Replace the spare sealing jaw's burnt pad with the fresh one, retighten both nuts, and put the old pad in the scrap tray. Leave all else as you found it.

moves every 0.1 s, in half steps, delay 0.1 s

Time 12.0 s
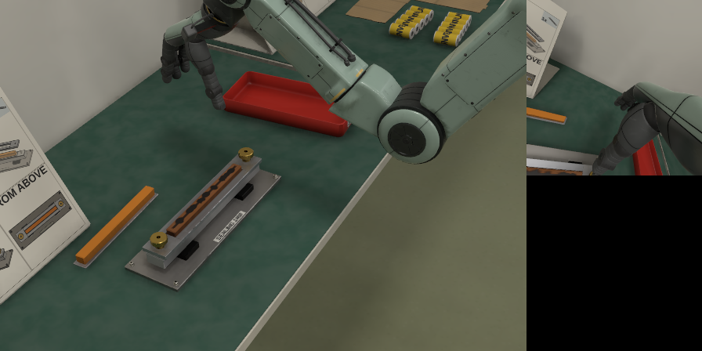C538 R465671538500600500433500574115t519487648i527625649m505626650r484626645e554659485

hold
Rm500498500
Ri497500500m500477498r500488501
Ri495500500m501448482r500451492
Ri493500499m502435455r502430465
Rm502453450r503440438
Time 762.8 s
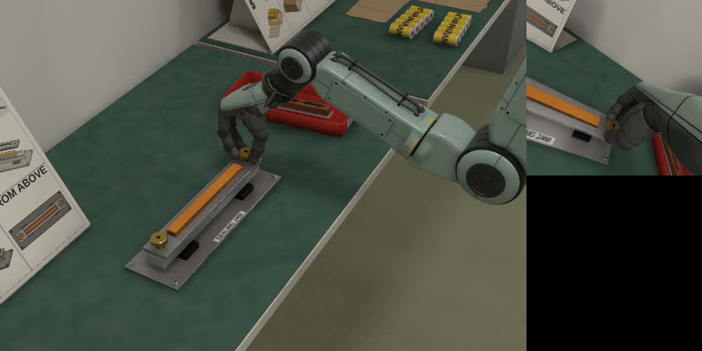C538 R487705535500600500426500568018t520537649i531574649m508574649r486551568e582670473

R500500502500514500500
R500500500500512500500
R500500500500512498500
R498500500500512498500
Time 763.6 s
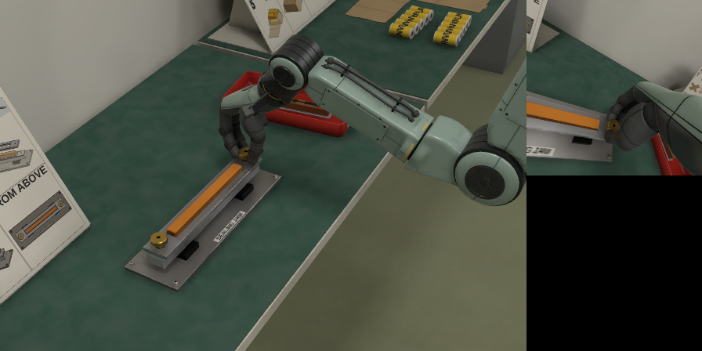C538 R487705535500600500439500579018t519537648i531574649m508575650r486551568e581670473

R502500502500510500500
R500500502500508500500
hold
hold
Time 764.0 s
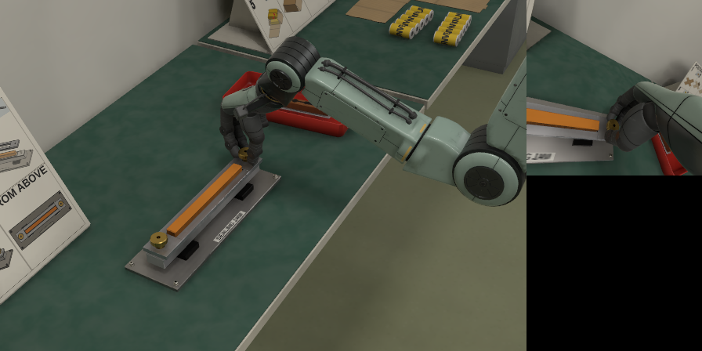C538 R487705534500600500444500583018t518537648i531573649m508575650r486551568e581670472

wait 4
R502500502500504500500
R500500502500506500500
R500500502500508498500
R500500502500508500500
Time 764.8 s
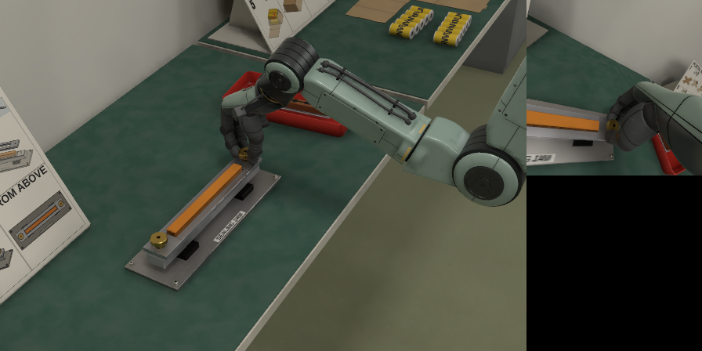C538 R487705534500600500446500584018t518537648i531573649m508575650r486551568e580670472

R500500502500508500500t510523493i498490497
R500500502500510500500
R500500502500510500500
R502500502500508500500
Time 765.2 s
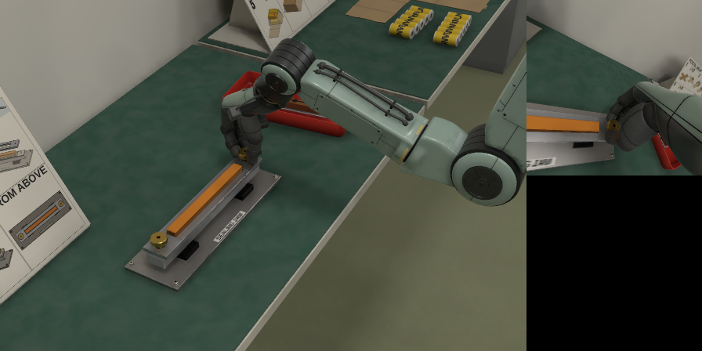C538 R486705534500600500450500587018t521537649i531572649m508576650r486551568e580670472

R504500502500508498500t502521492i498492497m499489495
R504500502500508498500
R504500502500508500500
Rt501521493
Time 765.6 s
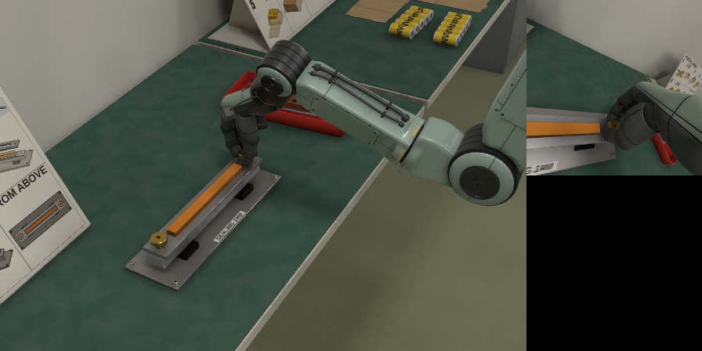C538 R486705534500600500455500589017t524538648i530572649m507576650r486551568e579670472

hold
hold
Rt500521493i499493497
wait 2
R502500500500500500500
hold
Rt499521493i498494498
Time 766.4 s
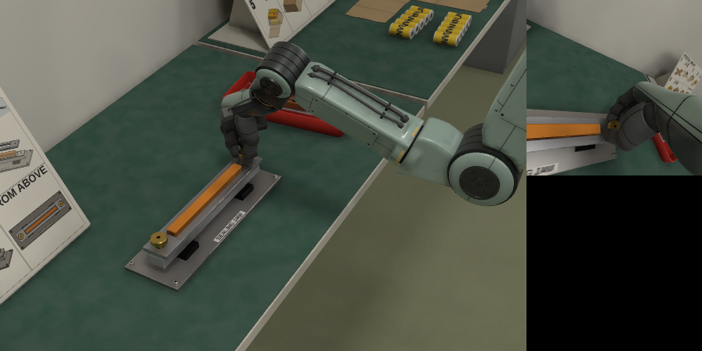C538 R486705534499600500456500590017t523538648i531571648m507576650r486551568e579670472

hold
R500500500500500500500
hold
hold
hold
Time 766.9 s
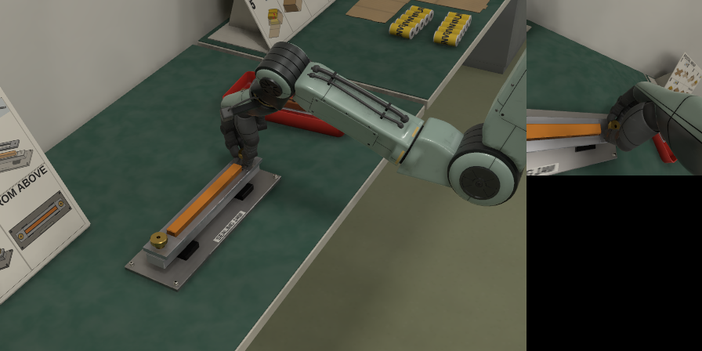C538 R486705534499600500455500589017t522538648i530572649m507576650r486551568e579670472

Rt499516495i500495498m501490496
Rt500506499i500498500m500496499
Rt500499500i500501500m499500500
Rm499501500
Ri499501500
